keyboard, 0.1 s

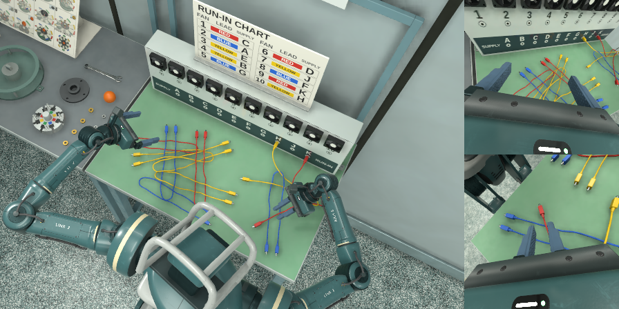R 229 1525 500, -66 71 -26, -36 0 93, 24. L -231 1383 748, 69 53 49, 58 0 -82, 110. Base. Camera 1593, 4 90 43, 100 -4 0

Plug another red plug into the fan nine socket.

R> a9 f6 s3 q1
